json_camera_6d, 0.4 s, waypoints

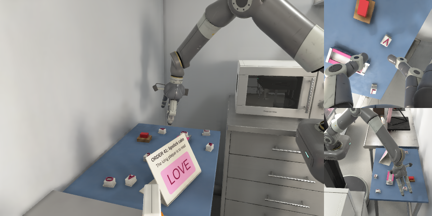R 38 45 1046, -15 93 33, -3 -34 94, 47, tips 0 -36 176, 30 125 157, 0 34 178, -30 125 157. Base. Camera 454, -2 -95 -30
{"arm": {"position": [0.038, 0.045, 1.046], "rotation": [-0.989, -0.127, -0.079, -0.032, -0.338, 0.941], "gripper": 0.047, "thumb": [0.000, -0.036, 0.176], "index": [0.030, 0.125, 0.157], "middle": [0.000, 0.034, 0.178], "ring": [-0.030, 0.125, 0.157]}, "base": [0.000, 0.000, 0.000]}

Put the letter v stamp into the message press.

{"arm": {"position": [0.019, 0.047, 1.063], "rotation": [-0.839, 0.094, -0.536, -0.538, -0.279, 0.795], "gripper": 0.047, "thumb": [0.000, -0.036, 0.176], "index": [0.030, 0.125, 0.157], "middle": [0.000, 0.034, 0.178], "ring": [-0.030, 0.125, 0.157]}, "base": [0.000, 0.000, 0.000]}
